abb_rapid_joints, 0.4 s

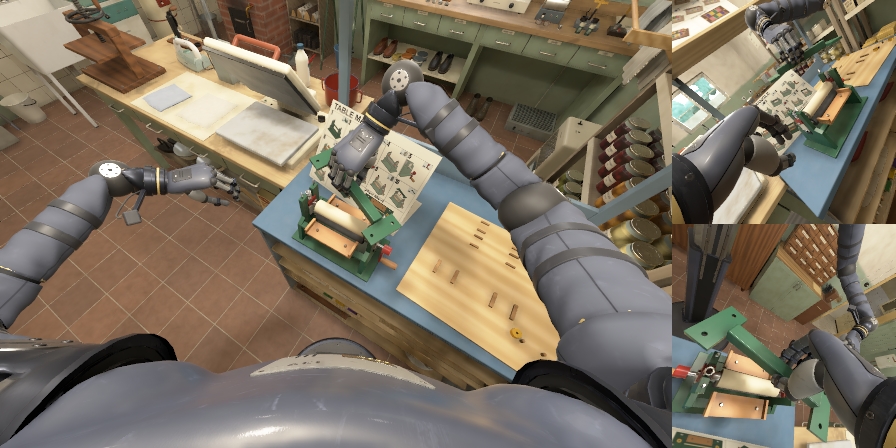R joints 64 17 -56 80 97 -98 -79, 491 -12 315, 6 8 -99, -73 69 1, 17, tips 18 32 124, 20 65 126, 4 63 125, -13 61 121, -27 58 109. L joints 9 62 -15 95 121 -58 -73, 481 301 250, 18 -39 -90, -37 82 -43, 20, tips 15 -30 125, 24 -64 126, 7 -64 126, -10 -40 66, -22 -39 59. Torso joints 911. Base. Camera 119 4 747, 52 3 -85, 6 -100 0
T_ROB_R: MoveAbsJ [63.7,17.2,-55.7,80.5,96.9,-97.8,-79.1], vmax, fine, tool0;
T_ROB_R: g_MoveTo 17.4;
T_ROB_R: Set_thumb [18.4,31.7,123.7];
T_ROB_R: Set_index [20.4,65.3,126.4];
T_ROB_R: Set_middle [3.7,62.8,125.3];
T_ROB_R: Set_ring [-12.6,60.7,121.1];
T_ROB_R: Set_little [-27.4,58.3,109.1];
T_ROB_L: MoveAbsJ [9.3,62.3,-14.8,95.3,120.6,-58.2,-73.1], vmax, fine, tool0;
T_ROB_L: g_MoveTo 19.5;
T_ROB_L: Set_thumb [14.6,-29.6,124.6];
T_ROB_L: Set_index [23.9,-64.1,125.6];
T_ROB_L: Set_middle [6.7,-64.3,125.8];
T_ROB_L: Set_ring [-9.8,-40.5,66.0];
T_ROB_L: Set_little [-21.5,-39.2,59.4];
Set_torso [910.6];
Set_base [0.0,0.0,0.0];

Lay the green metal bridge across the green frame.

T_ROB_R: MoveAbsJ [74.1,1.1,-74.4,48.1,104.9,-106.3,-107.1], vmax, fine, tool0;
T_ROB_R: g_MoveTo 2.5;
T_ROB_R: Set_thumb [17.9,63.9,109.0];
T_ROB_R: Set_index [20.9,49.0,120.9];
T_ROB_R: Set_middle [4.9,53.7,121.4];
T_ROB_R: Set_ring [-11.7,57.3,120.2];
T_ROB_R: Set_little [-26.8,57.8,108.5];
T_ROB_L: MoveAbsJ [9.1,62.4,-14.7,95.5,120.7,-58.1,-73.1], vmax, fine, tool0;
T_ROB_L: g_MoveTo 19.8;
T_ROB_L: Set_thumb [14.6,-29.1,124.5];
T_ROB_L: Set_index [23.9,-64.5,125.6];
T_ROB_L: Set_middle [6.7,-64.7,125.7];
T_ROB_L: Set_ring [-9.8,-40.2,65.3];
T_ROB_L: Set_little [-21.1,-39.0,59.4];
Set_base [0.0,-0.1,0.0];
